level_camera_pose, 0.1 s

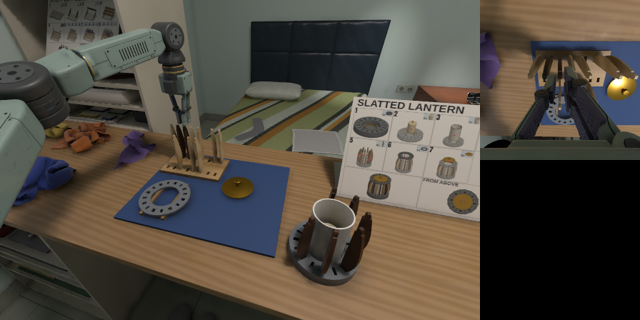R -202 302 695, 0 100 0, 96 0 -28, 13. Base. Camera 1265, -1 57 82, 100 2 0
R449576424500600500596500472013 B500500500

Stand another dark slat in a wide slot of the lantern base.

R450579424500600500596500472013
